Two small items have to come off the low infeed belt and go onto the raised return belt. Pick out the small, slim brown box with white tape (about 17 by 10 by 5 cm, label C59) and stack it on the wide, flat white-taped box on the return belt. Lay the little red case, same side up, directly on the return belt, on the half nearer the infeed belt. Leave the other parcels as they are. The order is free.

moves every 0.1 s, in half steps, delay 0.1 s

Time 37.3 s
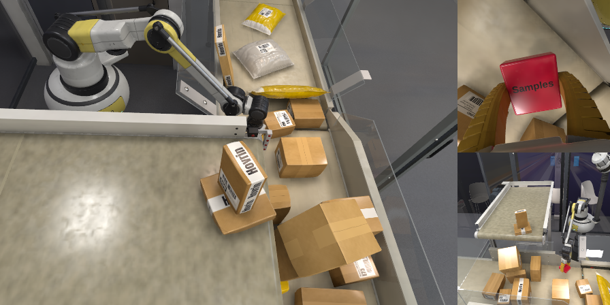C557 R551764433500600500419500559077e464639453

R494400502
R494402502
R492402503
R490404503
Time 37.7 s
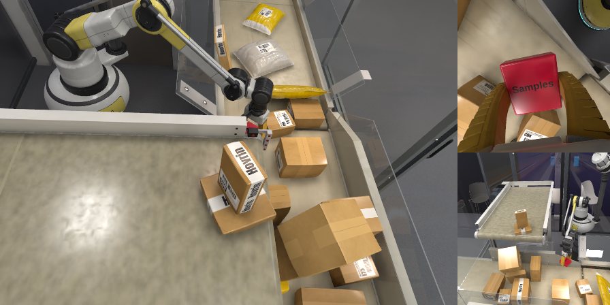C557 R550742434500600500419500559077e456624454

R490402503
R488402501
R486402498
R482402499
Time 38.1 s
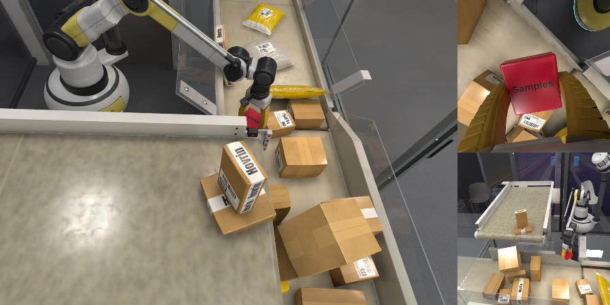C557 R548720434500600500419500559077e448612456

R479404499500496500500
R478408497500494500500
R474406495501494502500
R471404495501492502500
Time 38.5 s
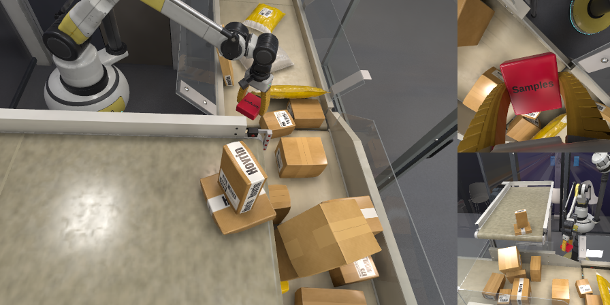C557 R543699434500600500417500556077e438602458

R470404490500490500500
R466408486500490500500
R460412478500490500500
R455420471500488500500
